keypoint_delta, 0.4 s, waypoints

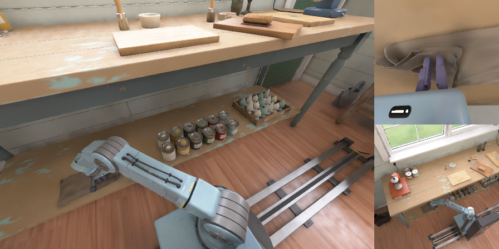R -496 800 355, 1 100 0, -83 1 -55, 10. Base. Camera 1015, 0 70 71, 100 0 0

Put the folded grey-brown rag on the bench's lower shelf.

R497489499504500501497499494 B500500500
